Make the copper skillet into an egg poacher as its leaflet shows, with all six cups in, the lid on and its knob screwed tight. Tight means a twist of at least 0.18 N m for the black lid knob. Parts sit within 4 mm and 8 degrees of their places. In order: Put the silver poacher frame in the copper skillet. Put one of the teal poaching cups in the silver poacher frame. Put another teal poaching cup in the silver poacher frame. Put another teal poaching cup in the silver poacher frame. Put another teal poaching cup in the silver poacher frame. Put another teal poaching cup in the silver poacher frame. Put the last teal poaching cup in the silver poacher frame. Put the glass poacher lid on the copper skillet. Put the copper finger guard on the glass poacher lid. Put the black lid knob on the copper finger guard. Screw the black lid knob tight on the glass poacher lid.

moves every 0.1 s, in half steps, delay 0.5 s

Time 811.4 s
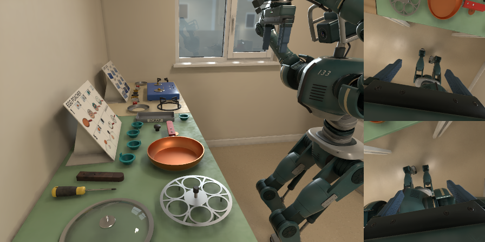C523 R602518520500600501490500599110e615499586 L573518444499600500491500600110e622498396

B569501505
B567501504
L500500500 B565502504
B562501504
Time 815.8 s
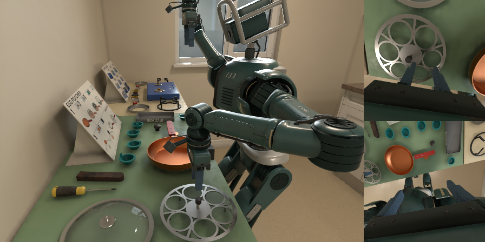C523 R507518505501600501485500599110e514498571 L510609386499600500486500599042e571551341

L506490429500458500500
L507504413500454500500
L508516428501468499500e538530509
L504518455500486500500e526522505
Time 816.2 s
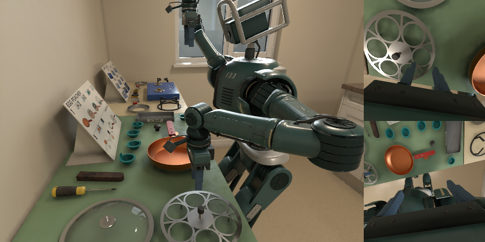C523 R507518505501600501485500599110e514498571 L510609386499600500485500599042e571551341

L501512479
hold
hold
hold
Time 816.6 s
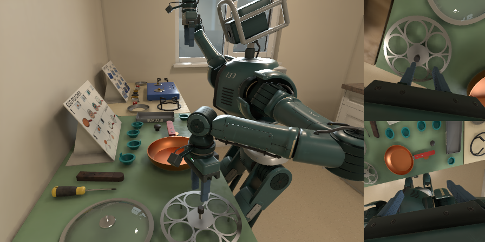C523 R507518505501600501485500599110e514498571 L512607370499600500456499590042e581556342

L500512503
L500526503
L499536501
L499538499
L501528499
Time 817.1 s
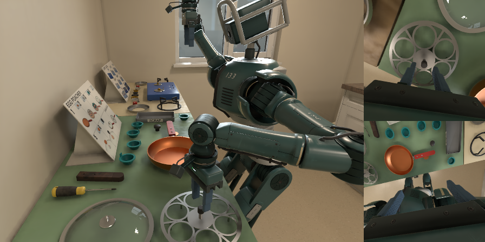C523 R507518505501600501485500599110e514499571 L512609366499600500453500588042e584559342

L501516499
L500508500
hold
hold
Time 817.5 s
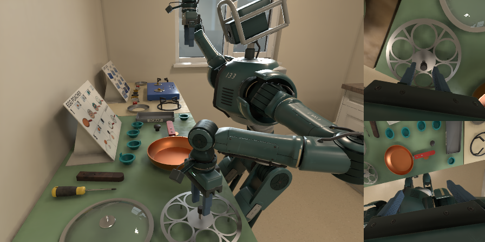C523 R507518505501600501485500599110e514499571 L512614366499600500453500588042e584559342

L500500500500500500460
L500500500500500500460
L500500500500500500460
hold
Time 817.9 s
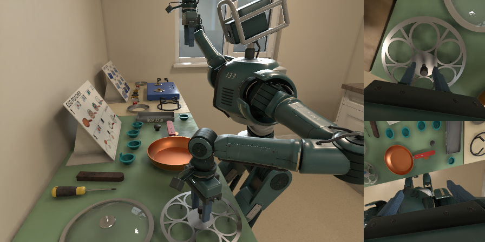C523 R507518505501600501485500599110e514499571 L512619366499600500453500588042e584559342

hold
hold
L500496500
L501478501
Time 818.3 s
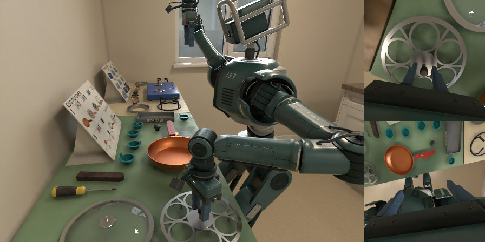C523 R507518505501600501485500599110e514499571 L512619366499600500453500589031e584559342

L503460503
L501452501
L500454503
L499470501
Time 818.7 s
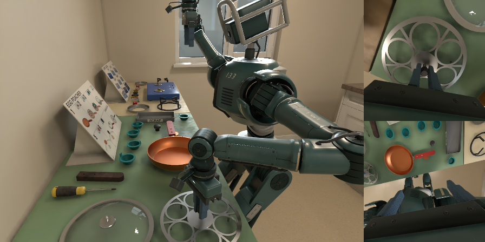C523 R507518505501600501485500599110e514499571 L512619366499600500453500589017e584559342

hold
hold
hold
L496486519500508500500
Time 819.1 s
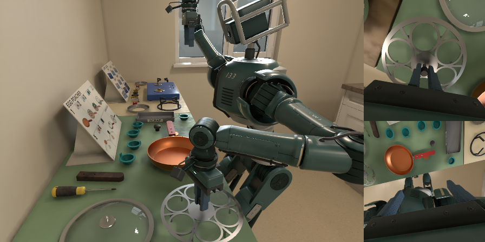C523 R507518505501600501485500599110e514499571 L512611366499600500453500588017e584559342

L490472543500520500500
L483464577500534500500
L478466605500544500500
L474482621500546500500
L470496625501546499500
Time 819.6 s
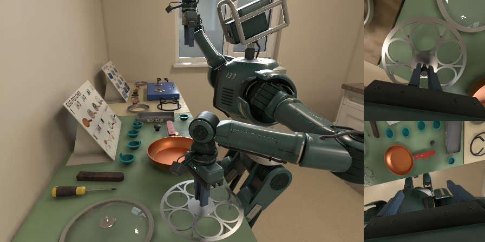C523 R507518505501600501485500599110e514499571 L512608366499600500453500589017e584559342

L469500627501548499500e365430530
L469498627501548501500e364432548
L470498625501546501500e369448561
L473502625501546499500e371464576
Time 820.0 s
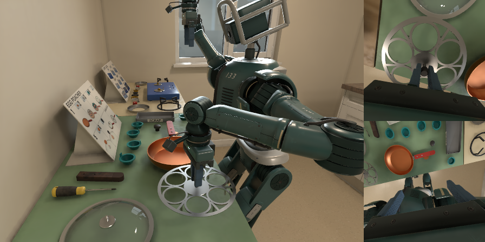C523 R507518505501600501485499599110e514499571 L509602382499600500475500597017e572551341

L470504625501548499500e378472589
L470506625503546500500e391480598
L473512614501538501500e408492598
L479518598501530501500e428502586
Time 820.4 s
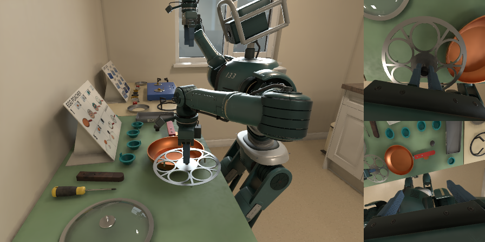C523 R507518505501600501485499599110e514498571 L502601410500600499511501599017e543537347

L485520571501518501500e451508564
L487516546e472508539
L491508522e488504519
L497502506
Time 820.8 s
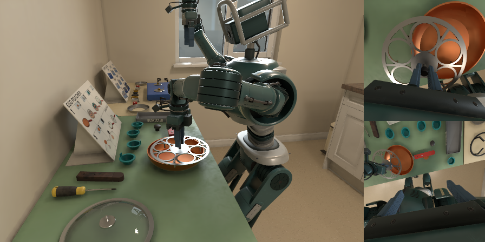C523 R507518505501600501485499599110e514499570 L497602437501600500545500589017e517530366

hold
hold
L497508500
L497520500501500501500
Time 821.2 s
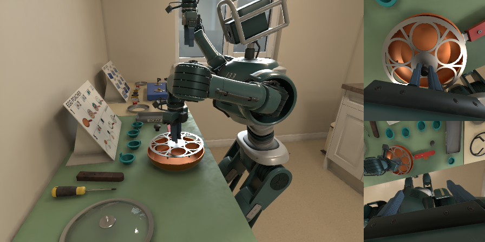C523 R507518505501600501485500599110e514499571 L493606453500600500557500582017e505531381

L497530500
L500536500
L500534500
L500530500
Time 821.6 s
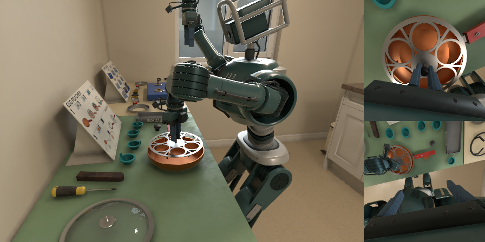C523 R507518505501600501485500599110e514499570 L493607454500600500557500582017e504531382

L500520500
L500512500
hold
hold
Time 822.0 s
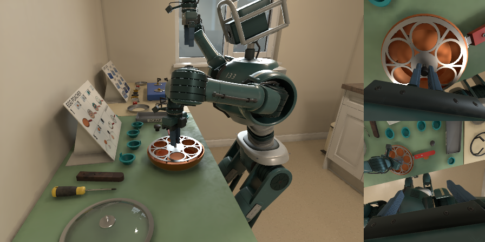C523 R507518505501600501485500599110e514499570 L493613454499600501557500582017e503535382

hold
L500502500500500500515
hold
hold
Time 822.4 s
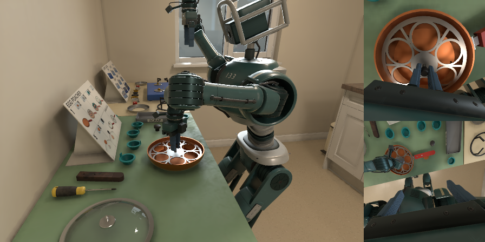C523 R507518505501600501485500599110e514499570 L493618454499600501557500582017e502538383

hold
L500488500
L501466499
L479452496501494501500e511470494
L439454495502486504500
